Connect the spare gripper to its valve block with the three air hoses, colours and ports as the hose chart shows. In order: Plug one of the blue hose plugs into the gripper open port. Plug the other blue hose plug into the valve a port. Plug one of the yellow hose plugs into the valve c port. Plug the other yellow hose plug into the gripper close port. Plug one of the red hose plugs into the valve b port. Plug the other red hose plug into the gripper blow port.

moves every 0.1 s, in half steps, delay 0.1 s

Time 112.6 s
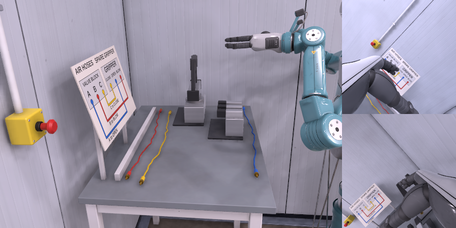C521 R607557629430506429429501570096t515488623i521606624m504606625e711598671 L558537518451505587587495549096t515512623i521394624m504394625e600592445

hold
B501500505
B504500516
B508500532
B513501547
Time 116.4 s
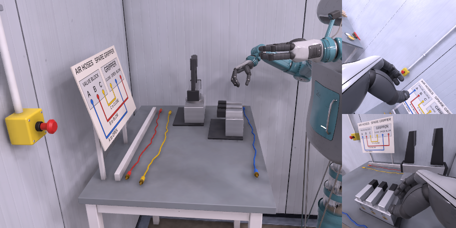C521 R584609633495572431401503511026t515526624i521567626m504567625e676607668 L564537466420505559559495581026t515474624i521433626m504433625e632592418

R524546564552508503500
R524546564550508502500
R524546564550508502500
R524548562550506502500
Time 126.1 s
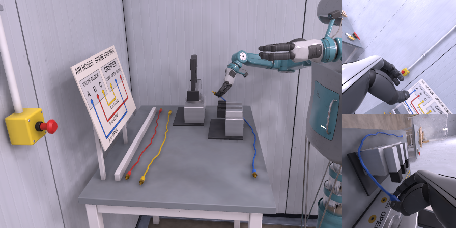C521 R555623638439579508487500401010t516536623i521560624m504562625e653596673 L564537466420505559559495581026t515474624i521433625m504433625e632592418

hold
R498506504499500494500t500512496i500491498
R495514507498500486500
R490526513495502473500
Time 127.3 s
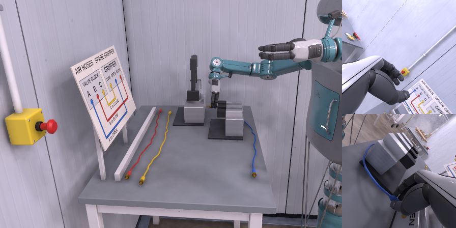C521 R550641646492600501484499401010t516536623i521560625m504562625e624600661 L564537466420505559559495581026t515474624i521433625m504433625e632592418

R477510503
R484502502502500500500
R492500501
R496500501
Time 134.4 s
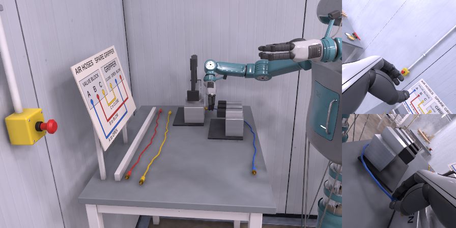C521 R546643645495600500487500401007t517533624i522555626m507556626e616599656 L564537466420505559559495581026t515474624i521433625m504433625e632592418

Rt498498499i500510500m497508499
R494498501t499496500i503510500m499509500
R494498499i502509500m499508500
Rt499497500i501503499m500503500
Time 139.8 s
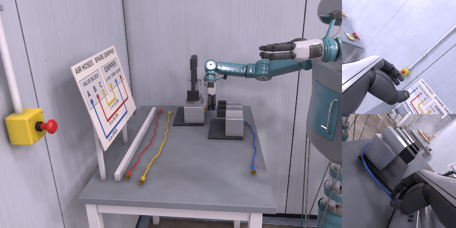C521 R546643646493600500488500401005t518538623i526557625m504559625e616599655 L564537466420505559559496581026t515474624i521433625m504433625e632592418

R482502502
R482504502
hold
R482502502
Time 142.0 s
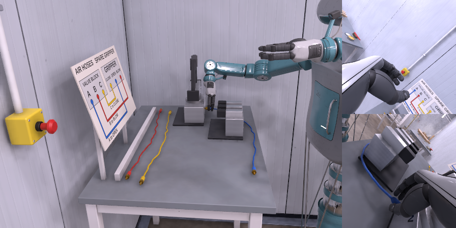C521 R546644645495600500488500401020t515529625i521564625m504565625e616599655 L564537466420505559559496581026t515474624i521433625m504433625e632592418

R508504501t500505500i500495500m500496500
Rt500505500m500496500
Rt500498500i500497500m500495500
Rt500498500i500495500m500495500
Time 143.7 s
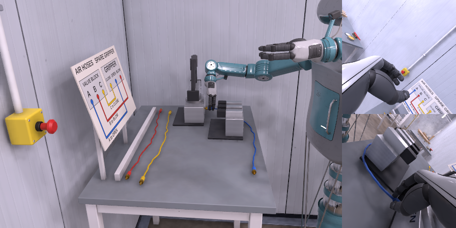C521 R547644646494600500488500401008t515534624i522555625m505558625e617599656 L564537466420505559559496581026t515474624i521433625m504433625e632592418

Rt504531486i500479490m500488494
Rt505534484i500477489m501487494
hold
R494498503502502502500i500476489
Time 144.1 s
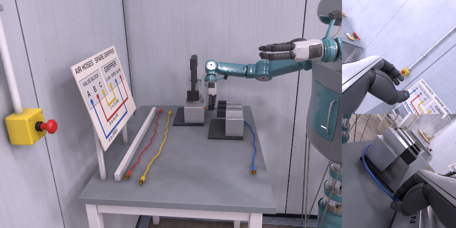C521 R547644645495600500488500401007t515535624i519556625m504558625e617599656 L564537466420505559559496581026t515474624i521433625m504433625e632592418

R492498501t504534483m500486493
R490498503499502504500
R486498502
R483498504499500504500
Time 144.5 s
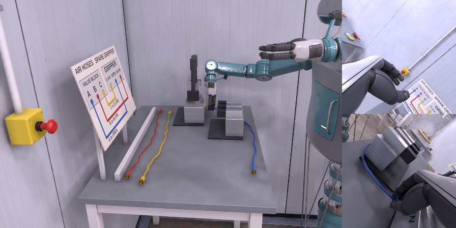C521 R547644646494600501488500401007t516535624i522556626m504558626e617599656 L564537466420505559559496581026t515474624i521433626m504433625e632592418

R481496504
R481496504501502506500
hold
hold
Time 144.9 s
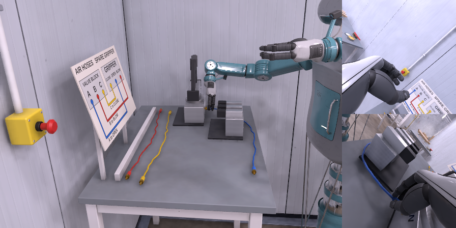C521 R546644646493600500488500401007t517535624i522556626m504558626e616599655 L565537466420505559559496581026t515474624i521433625m504433625e632592418

R481498504
hold
R479496503
R479496505
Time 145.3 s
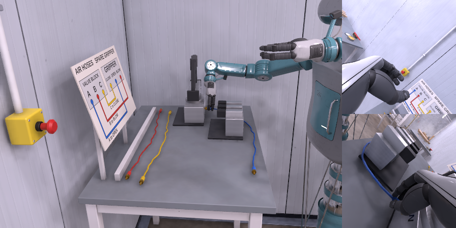C521 R546644646493600501488500401007t517535624i522556626m504558626e616599655 L565537466420505559559496581026t515474624i521433625m504433625e632592418

hold
hold
hold
hold
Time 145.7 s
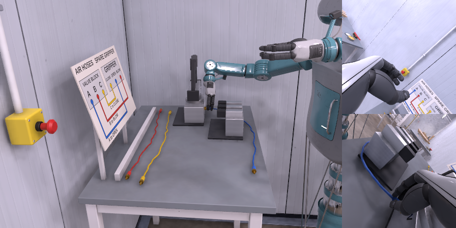C521 R545644646493600501488500401007t517535624i522556626m504558626e615599655 L565537466420505559559496581026t515474624i521433625m504433625e632592418

R484498502
hold
R490498501500502500500
R496500501501500496500
R502500500
R506500499
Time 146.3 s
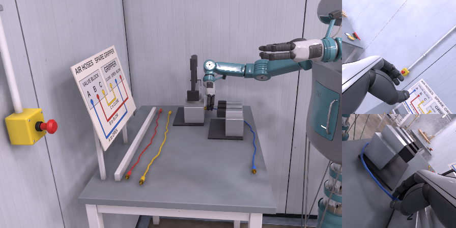C521 R545644646495600501488500401007t517535624i522556626m504558626e614598654 L564537466420505559559496581026t515474624i521433625m504433625e632592418

R508500499
Rt504534484
R502500498t503525490i498483492m501490495
R500500500t501508497i499498497m500499498
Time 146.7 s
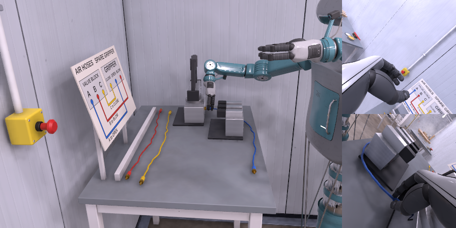C521 R545644646494600501488500401007t515535624i521555626m504558626e616599655 L564537466420505559559495581026t515474624i521433625m504433625e632592418

Rt500496500i500508499m500506499
R500500500t500495501i501509500m500506500
Rt500494501i501508501m501506500
Ri500504501m500503501
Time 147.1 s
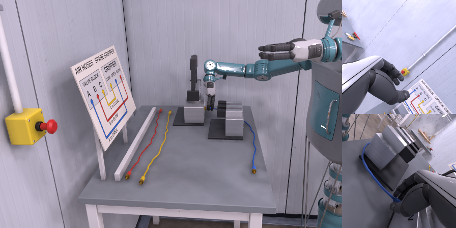C521 R546644646495600501488500401017t515531624i521563625m504563625e615599655 L564537466420505559559496581026t515474624i521433625m504433625e632592418

Rt500499500m500501500
Ri500499500m500499500
hold
R500498500t500497500i500502500m500502500 L500502500498500500500
R502492500 L498508504494500497500
R504478499 L493518507487502492500
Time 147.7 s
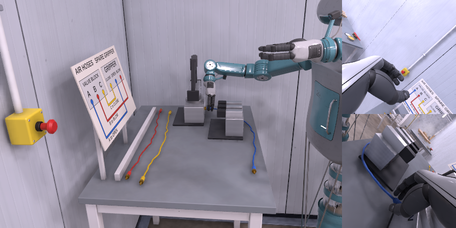C521 R546644646495600501488500401023t515528625i521566626m504566625e615599655 L564537466420506559559496581026t515474624i521433625m504433625e633592418

R506462499 L491528511477504489500
R506444499 L488540515468506486500
R506426499 L483550520460506483500
R506420499 L481556524456506478500
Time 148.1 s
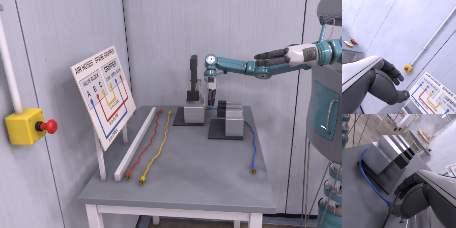C521 R547634646494600501488500401026t515526625i521567626m504567625e616597657 L562545469423524559561506579026t515474624i521433625m504433625e634590417

R504424501e495468509 L481558524454506478500
R502442500e493472505 L481558524454506478500
R500460500e494480503 L481558524454506478500
R500480500 L479558525454506478500
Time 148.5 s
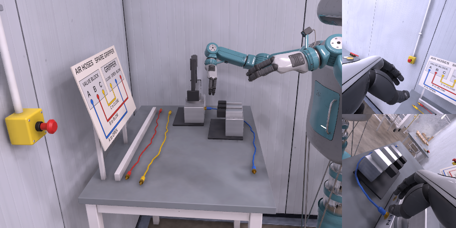C521 R548620646494600501488500401026t515526625i521567626m504567625e616591659 L558558474431553549567520572026t515474624i521433625m504433625e631587417

R500492500 L478558527454508478500
L478558527454508478500
L480560528454506478500
L480560528454506478500
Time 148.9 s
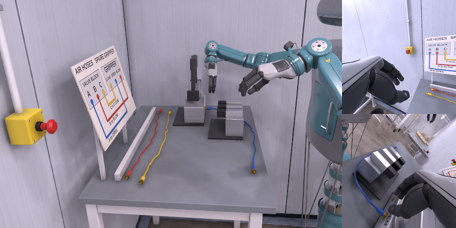C521 R548618646495600501488500401026t515526625i521567626m504567625e615590659 L554571478443576531574531560026t515474624i521433625m504433625e622585422

L482562530454508480500
L488568529458512480500
L498576530466516482500
L512588532474522485500e504520502
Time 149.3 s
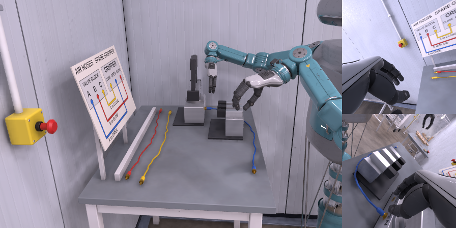C521 R548619646495600501488500401026t515526625i521567626m504567625e615590659 L551585483457590508583536544026t515474624i521433625m504433625e614586429

L526598536479530487500e522526489
L538606535485536488500
L542608536490538487500
L544610538492540487500
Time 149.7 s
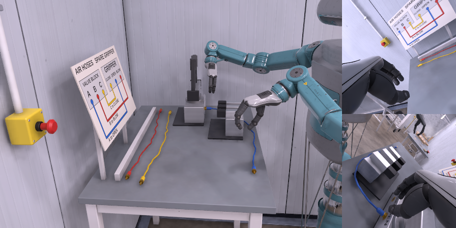C521 R548619646495600501488500401026t515526625i521567626m504567625e615590659 L558606491466594503593532519026t515474624i521433625m504433625e617591428

L545610538492540487500
L542604534491536489500
L536590531493532489500e525520493
L527568524495524491500e517512494
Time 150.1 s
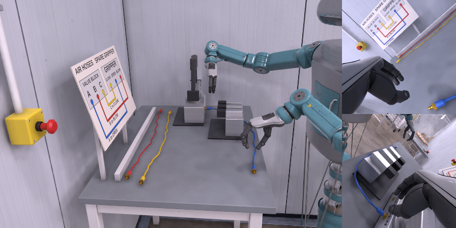C521 R548619646495600501488500401026t515526625i521567626m504567625e615590659 L567628498476597505597524492026t515474624i521433625m504433625e625599425

L518546514497516496500
L509524507498510498500
L505510505
hold
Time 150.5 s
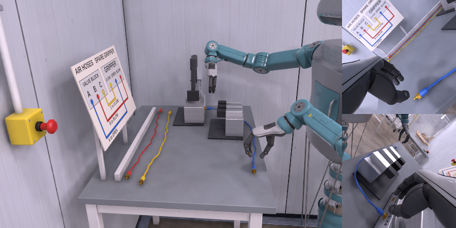C521 R548619646495600501488500401026t515526625i521567626m504567625e615590659 L570637501480598505596521481026t515474624i521433625m504433625e628601424

L500500500
hold
L498502500
L497510506497500494500
L498524514494500485500
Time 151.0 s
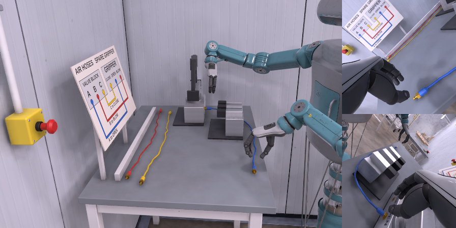C521 R548619646495600501488500401026t515526625i521567626m504567625e615590659 L570637501480598505596521481026t515474624i521433625m504433625e628601424

L495544522489500476500
L494562528488500470500
L495564524489500474500
L498554514492500483500i500501500
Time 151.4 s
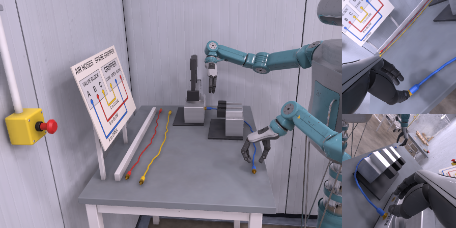C521 R548619646495600501488500401026t515526625i521567626m504567625e615590659 L570645505495600498598505480026t515474624i521433625m504433625e622605431

L501538506t500496499i500503499m500502499
L500522502t500498500i500502500m500502500
Lt500496499i500503499
Lt500493498i500504499m500502499
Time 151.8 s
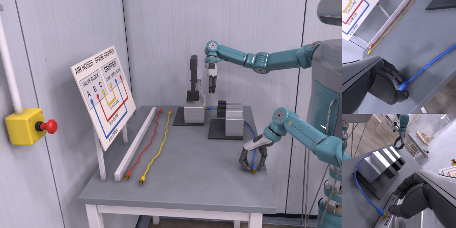C521 R548619646495600501488500401026t515526625i521567626m504567625e615590659 L570654507503600495598496480022t515471624i521435625m504434625e620608435

Lt501491498i500505499m500503499
Lt501489497i500507498m500504498
Lt501491497i500506498
Lt501491497i500507498m500503499
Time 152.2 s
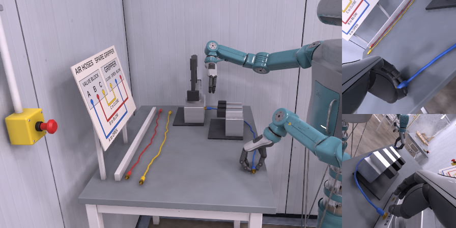C521 R548619646495600501488500401026t515526625i521567626m504567625e615590659 L570654507502600495598497480012t516465622i521438624m504437624e620608435

hold
hold
Li499507498m500503499
hold
hold
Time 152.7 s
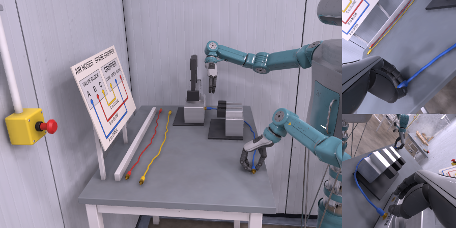C521 R548619646495600501488500401026t515526625i521567626m504567625e615590659 L570654506502600495598497480011t516464622i521439624m504438624e620608435

L500494500
L500484500
L502468502502502502500e490482497
L503458508501506504500
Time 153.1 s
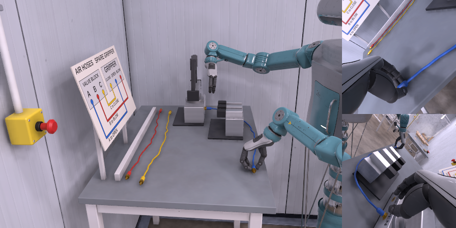C521 R548619646495600501488500401026t515526625i521567626m504567625e615590659 L570653507502600495598497480011t516464622i521439624m504438624e620608435

L505452521503512510500
L512456534506518515500
L516464546507528523500
L519474557508534529500
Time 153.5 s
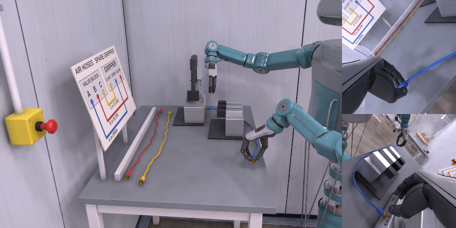C521 R548619646495600501488500401026t515526625i521567626m504567625e615590659 L571644511495600497596504472010t516464622i521439624m504438624e618605435

L522480563510536532500
L522482563512538532500
L522482563512538532500
L522482561512538532500e508512501
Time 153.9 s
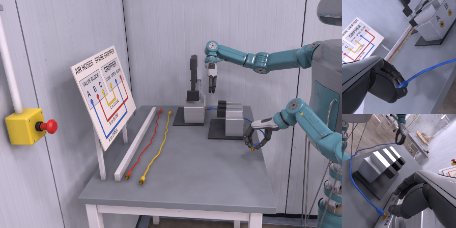C521 R548619646495600501488500401026t515526625i521567626m504567625e615590659 L574639523474596508583526450010t516464622i521439624m504438624e620608435

L520484563512538532500e506510503
L520484561510538532500
L520484563508538531500
L520482565504538529500t500491498i500507498m500503500
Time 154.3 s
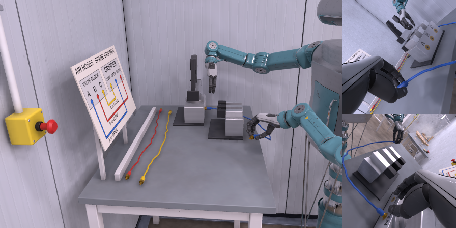C521 R548618646495600501488500401026t515526625i521567626m504567625e615590659 L578635537457587524558547434010t516464622i521439624m504438624e621610436

L519480571495538522500
L518476577486536516500
L520474583474534511500t501489497i500508498m500504499e412450569
L521474585467532506500e402428588
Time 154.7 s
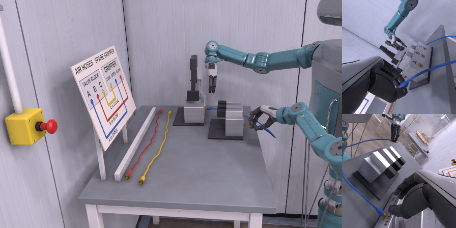C521 R548619645495600501488500401026t515526625i521567626m504567625e615590659 L582630552451580534530552420010t515464623i521440624m504438625e614610443

L521474587461532503500
L521472587461532503500t501488496i499509497m500505498
L523472588461532503500
L523472586461530503500
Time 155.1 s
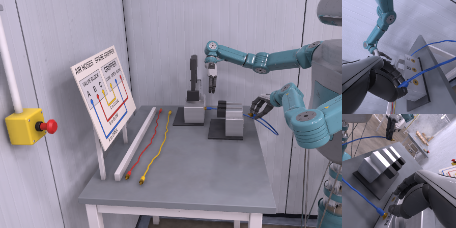C521 R548619646495600501488500401026t515526625i521567626m504567625e615590659 L586625570455586524508530405010t515464623i521440625m504438625e596593464

L520476577465528504500
L518480565471524502500
L512486544480516501500
L507490527488510500500
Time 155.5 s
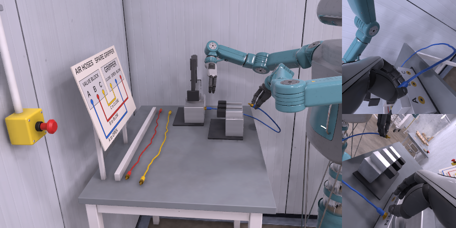C521 R548619646495600501488500401026t515526625i521567626m504567625e615590659 L591621585456589510488506401010t515464623i521440625m504439625e590576486

L502496512
L501498504
hold
hold
hold
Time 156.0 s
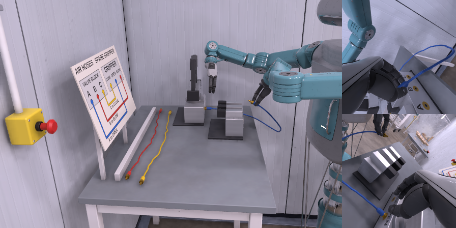C521 R548619646495600501488500401026t515526625i521567626m504567625e615590659 L592619589456589508483500401010t515464623i521440625m504439625e590573492

L499512496499500494500
L497526492498500486500
L492548485495498473500
L490564481495498461500e501530480
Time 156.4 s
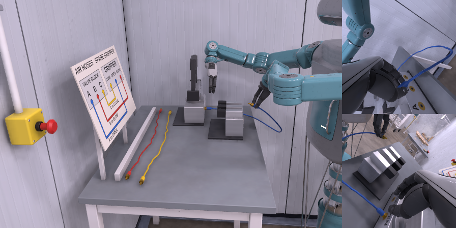C521 R548619646495600501488500401026t515526625i521567626m504567625e615590659 L591623588462592507483500401010t515464623i521440625m504439625e590574491

L489574478494498455500e504542482
L485574478494498455500e506550489
L480564483494498465500
L475548491497498477500
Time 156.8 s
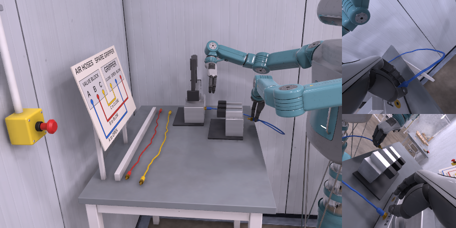C521 R548619646495600501488500401026t515526625i521567626m504567625e615590659 L590638583492600502485500401010t515464623i521440625m504439625e591583488

L474526499
L477514503
L485504504498500500500
L492500503
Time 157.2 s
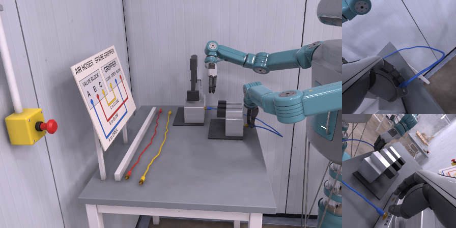C521 R548618646495600501488500401026t515526625i521567626m504567625e615590659 L585644583498600501486500401010t515464623i521440625m504439625e592588488

L496498501500500500500
L498500500
hold
L498500500
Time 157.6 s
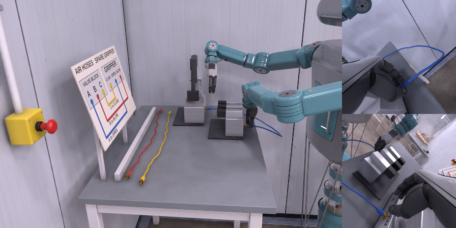C521 R548619646495600501488500401026t515526625i521567626m504567625e615590659 L584644583499600500486500401010t515464623i521440625m504439624e592588489

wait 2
L496500499t501485495i500510497m500504499
L492500499
L490500499500500502500
L488500498i499511496
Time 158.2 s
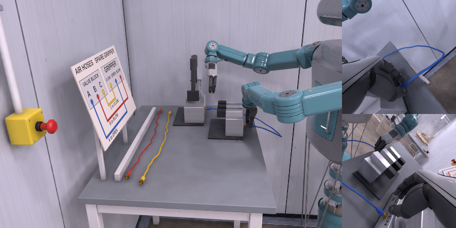C521 R548619646495600501488500401026t515526625i521567626m504567625e615590659 L584644583499600500486500401010t516464623i521440625m504439625e592588489

L488500500
R498500500 L486498500
hold
hold
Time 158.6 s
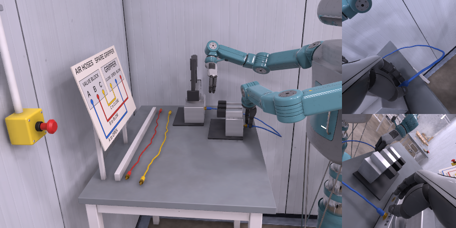C521 R548618646494600501488500401026t515526625i521567626m504567625e615590659 L583643583498600500485500401010t517464623i521440625m504439625e592588490

hold
hold
L494502499t499493498i499506498m500503499
L496500499500500500500t499500500i500501500m500501500
L500500498500502498500t500501500i500499500m500499500
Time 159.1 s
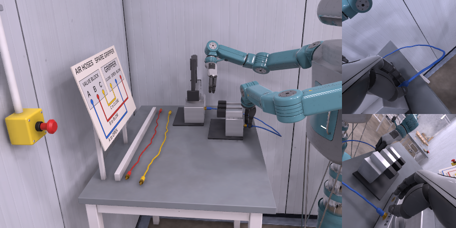C521 R548618645495600501488500401026t515526625i521567626m504567625e615590659 L583643583498600500485500401010t517464624i521440625m504439625e592588490

L504502499t500501500i500498500m500498500
L514506498500502498500
L523506497498502498500
L516504498498502498500
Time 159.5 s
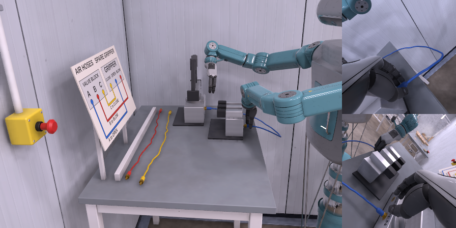C521 R547618645495600501488500401026t515526625i521567626m504567625e615590659 L584644582499600500484500401014t516466624i521438625m504437625e592589489

hold
hold
Lt499499501i500503500m500503500
L502500500t499497501i500505500m500505500
Lm500505500
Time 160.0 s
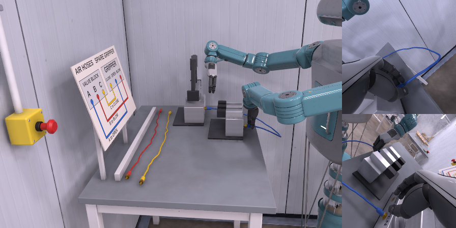C521 R547618645495600501488500401026t515526625i521567626m504567625e615590659 L586644582500600500483500401014t516466624i521438625m504437625e592589489

Lt499501500i500505500m500501500
Li500505500
Li500505500
Lt500491498i500504499m500504499
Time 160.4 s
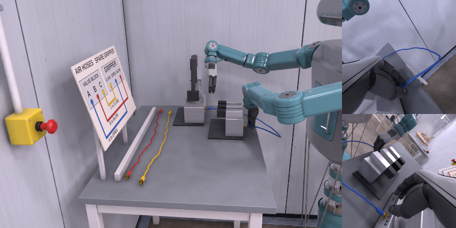C521 R548618646495600501488500401026t515526625i521567626m504567625e615590659 L586644582500600500483500401011t515467625i521443626m504439626e592589489

Lt501482495i499508496m501506498
Lt502479493i499510495m501507497
Lt502477491i499513494m501508496
Lt502475490i499515494m500509496
